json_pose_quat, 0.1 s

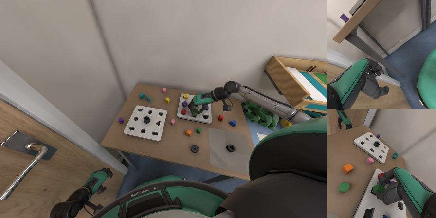R 414 -315 862, 2 0 -100, 53 85 1, 15, tips 15 31 124, 24 61 125, 6 62 125, -10 43 56, -22 42 51. L 245 238 644, 0 1 -100, -88 47 1, 40, tips 15 -19 125, 21 -74 125, 4 -74 125, -12 -75 122, -27 -77 109. Base. Camera 104 -22 1353, 60 -19 -78, -28 -96 2
{"right": {"position": [0.414, -0.315, 0.862], "rotation": [0.011, 0.275, 0.961, 0.004], "gripper": 0.015, "thumb": [0.015, 0.031, 0.124], "index": [0.024, 0.061, 0.125], "middle": [0.006, 0.062, 0.125], "ring": [-0.010, 0.043, 0.056], "little": [-0.022, 0.042, 0.051]}, "left": {"position": [0.245, 0.238, 0.644], "rotation": [0.001, -0.514, 0.858, 0.005], "gripper": 0.040, "thumb": [0.015, -0.019, 0.125], "index": [0.021, -0.074, 0.125], "middle": [0.004, -0.074, 0.125], "ring": [-0.012, -0.075, 0.122], "little": [-0.027, -0.077, 0.109]}, "base": [0.000, 0.000, 0.000]}

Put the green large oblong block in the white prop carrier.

{"right": {"position": [0.414, -0.315, 0.857], "rotation": [0.016, 0.285, 0.958, 0.007], "gripper": 0.001, "thumb": [0.017, 0.045, 0.120], "index": [0.022, 0.053, 0.123], "middle": [0.005, 0.054, 0.122], "little": [-0.021, 0.042, 0.051]}, "left": {"thumb": [0.015, -0.019, 0.124], "index": [0.021, -0.075, 0.125], "middle": [0.004, -0.075, 0.125]}}
